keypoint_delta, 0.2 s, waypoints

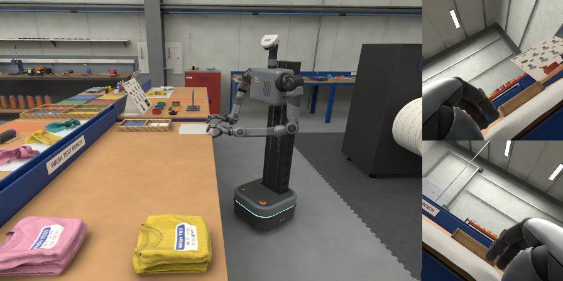R -2 604 2005, -75 61 -25, -60 -79 -15, 47, tips 17 14 124, 26 78 125, 6 78 125, -15 79 121. L 6 605 1788, -76 61 23, 60 79 -13, 47, tips 17 -15 124, 27 -80 125, 6 -78 125, -15 -79 121. Base. Camera 606, 0 35 94, 100 -1 0

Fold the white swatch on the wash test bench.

R500500500497496499504505501t500501500i500499500m500499500r500500500 L500500500497497501502504500t499500500i500501500m500499500r500500500 B500500500
